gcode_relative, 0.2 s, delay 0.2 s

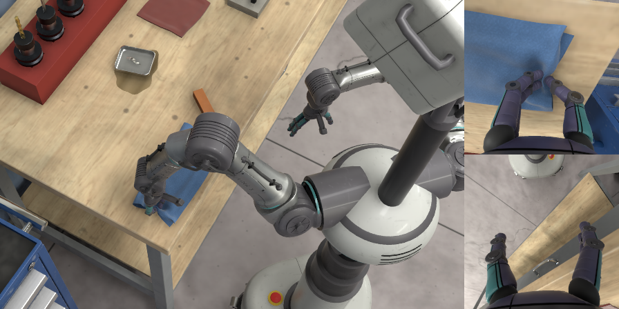R 269 25 934, 1 -1 -100, 0 100 -1, 83, tips 0 -50 96, 8 49 97, -8 49 97. L 176 424 912, 4 -3 -100, -71 70 -5, 2, tips 0 9 97, 8 -3 97, -8 -4 97. Camera -440 510 2334, 43 -18 -88, -29 -96 5

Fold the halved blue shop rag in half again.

T2 G91 G1 X0.3 Y-0.3 Z1.2 A0.0 B0.0 C0.0 S0.5
T2 M100 (thumb) 0.0 -4.4 -2.6
T2 M100 (index) 0.0 2.3 -2.1
T2 M100 (middle) 0.0 3.2 -1.9
